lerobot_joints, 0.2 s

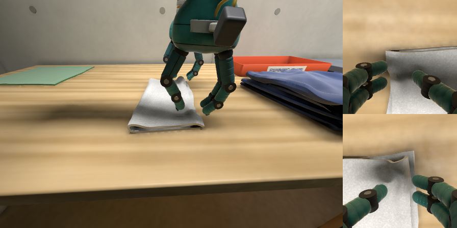R joints 107 35 -74 69 -93 84 -34, 603 -34 44, 5 5 -100, 0 -100 -5, 30, tips 0 -24 145, 12 23 147, -12 23 146. L joints 111 31 -79 105 87 -89 9, 399 -40 44, 4 5 -100, 0 100 5, 30, tips 0 24 145, 12 -23 146, -12 -23 146. Torso joints 403. Base. Head 0 32. Camera 188 0 152, 85 0 -53, 0 -100 0
{"right_j1.pos": 106.9, "right_j2.pos": 35.4, "right_j3.pos": -74.0, "right_j4.pos": 68.7, "right_j5.pos": -92.8, "right_j6.pos": 83.7, "right_j7.pos": -33.6, "right_grip.pos": 24, "right_thumb_x.pos": 0.0, "right_thumb_y.pos": -24.3, "right_thumb_z.pos": 145.2, "right_index_x.pos": 11.5, "right_index_y.pos": 23.1, "right_index_z.pos": 146.5, "right_middle_x.pos": -11.5, "right_middle_y.pos": 23.1, "right_middle_z.pos": 146.3, "left_j1.pos": 110.6, "left_j2.pos": 30.8, "left_j3.pos": -78.6, "left_j4.pos": 105.3, "left_j5.pos": 86.5, "left_j6.pos": -88.7, "left_j7.pos": 8.5, "left_grip.pos": 24, "left_thumb_x.pos": 0.0, "left_thumb_y.pos": 24.1, "left_thumb_z.pos": 145.3, "left_index_x.pos": 11.5, "left_index_y.pos": -23.2, "left_index_z.pos": 146.5, "left_middle_x.pos": -11.5, "left_middle_y.pos": -23.5, "left_middle_z.pos": 146.5, "t1.pos": 403.2, "forward.pos": 0.0, "left.pos": 0.0, "turn_left.pos": 0.0, "pan.pos": 0.1, "tilt.pos": 32.0}

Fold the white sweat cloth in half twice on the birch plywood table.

{"right_j1.pos": 107.5, "right_j2.pos": 35.4, "right_j3.pos": -73.7, "right_j4.pos": 68.7, "right_j5.pos": -92.4, "right_j6.pos": 84.4, "right_j7.pos": -33.5, "right_grip.pos": 24, "right_thumb_x.pos": 0.0, "right_thumb_y.pos": -24.1, "right_thumb_z.pos": 145.2, "right_index_x.pos": 11.5, "right_index_y.pos": 23.0, "right_index_z.pos": 146.6, "right_middle_x.pos": -11.5, "right_middle_y.pos": 23.0, "right_middle_z.pos": 146.3, "left_j1.pos": 111.2, "left_j2.pos": 31.0, "left_j3.pos": -78.0, "left_j4.pos": 105.6, "left_j5.pos": 87.3, "left_j6.pos": -89.3, "left_j7.pos": 8.7, "left_grip.pos": 24, "left_thumb_x.pos": 0.0, "left_thumb_y.pos": 24.3, "left_thumb_z.pos": 145.1, "left_index_x.pos": 11.5, "left_index_y.pos": -22.9, "left_index_z.pos": 146.4, "left_middle_x.pos": -11.5, "left_middle_y.pos": -23.3, "left_middle_z.pos": 146.4, "t1.pos": 403.1, "forward.pos": 0.1, "left.pos": 0.2, "turn_left.pos": 0.0, "pan.pos": 0.0, "tilt.pos": 32.0}
